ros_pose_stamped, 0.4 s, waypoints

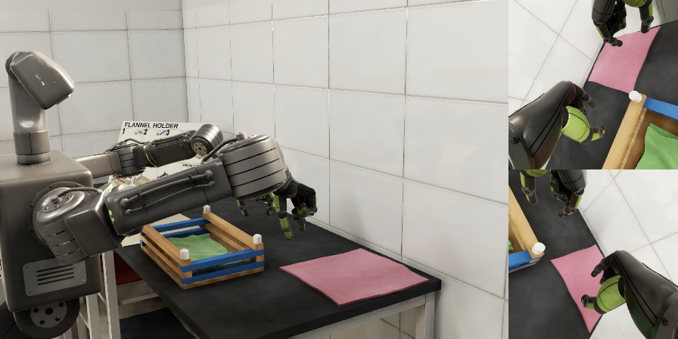R 548 -114 134, 11 -10 -99, 89 46 5, 25, tips 15 19 124, 15 74 125, 6 44 74, -10 40 66, -21 39 59. L 554 72 132, 15 9 -98, -81 58 -7, 25, tips 15 -19 125, 15 -74 125, 6 -44 74, -10 -40 66, -21 -39 59. Base. Camera -138 -1168 549, 47 85 -21, 87 -49 -3
right_pose: {position: {x: 0.5482, y: -0.1140, z: 0.1340}, orientation: {x: 0.519, y: 0.851, z: -0.015, w: 0.073}}
right_gripper: {position: 0.0248}
right_thumb: {thumb_x: 0.0151, thumb_y: 0.0192, thumb_z: 0.1243}
right_index: {index_x: 0.0151, index_y: 0.0743, index_z: 0.1253}
right_middle: {middle_x: 0.0062, middle_y: 0.0437, middle_z: 0.0744}
right_ring: {ring_x: -0.0098, ring_y: 0.0400, ring_z: 0.0657}
right_little: {little_x: -0.0214, little_y: 0.0388, little_z: 0.0591}
left_pose: {position: {x: 0.5537, y: 0.0725, z: 0.1319}, orientation: {x: -0.459, y: 0.884, z: 0.006, w: 0.087}}
left_gripper: {position: 0.0248}
left_thumb: {thumb_x: 0.0148, thumb_y: -0.0191, thumb_z: 0.1247}
left_index: {index_x: 0.0152, index_y: -0.0743, index_z: 0.1252}
left_middle: {middle_x: 0.0061, middle_y: -0.0435, middle_z: 0.0740}
left_ring: {ring_x: -0.0098, ring_y: -0.0399, ring_z: 0.0662}
left_little: {little_x: -0.0212, little_y: -0.0390, little_z: 0.0594}
base: {forward: 0.0000, left: 0.0000, turn_left: 0.000}

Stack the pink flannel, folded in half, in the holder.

right_pose: {position: {x: 0.5869, y: -0.2148, z: 0.0928}, orientation: {x: 0.635, y: 0.772, z: 0.012, w: 0.004}}
right_gripper: {position: 0.0251}
right_thumb: {thumb_x: 0.0152, thumb_y: 0.0190, thumb_z: 0.1243}
right_index: {index_x: 0.0150, index_y: 0.0747, index_z: 0.1253}
right_middle: {middle_x: 0.0062, middle_y: 0.0436, middle_z: 0.0737}
right_ring: {ring_x: -0.0098, ring_y: 0.0399, ring_z: 0.0657}
right_little: {little_x: -0.0211, little_y: 0.0388, little_z: 0.0591}
left_pose: {position: {x: 0.5920, y: -0.0234, z: 0.0906}, orientation: {x: -0.601, y: 0.799, z: -0.012, w: 0.010}}
left_gripper: {position: 0.0252}
left_thumb: {thumb_x: 0.0149, thumb_y: -0.0189, thumb_z: 0.1247}
left_index: {index_x: 0.0152, index_y: -0.0748, index_z: 0.1252}
left_middle: {middle_x: 0.0060, middle_y: -0.0435, middle_z: 0.0741}
left_ring: {ring_x: -0.0099, ring_y: -0.0404, ring_z: 0.0659}
left_little: {little_x: -0.0209, little_y: -0.0389, little_z: 0.0594}
